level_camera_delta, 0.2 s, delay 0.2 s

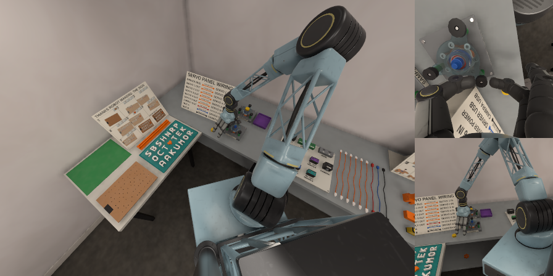R 148 810 648, 0 100 1, -83 0 -56, 26, tips 0 -29 158, 30 97 176, 0 21 160, -30 98 176. Base. Camera 872, 0 83 56, 100 0 0

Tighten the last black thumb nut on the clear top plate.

R501500500500470500501t500500499i500500500m500500499r500500500
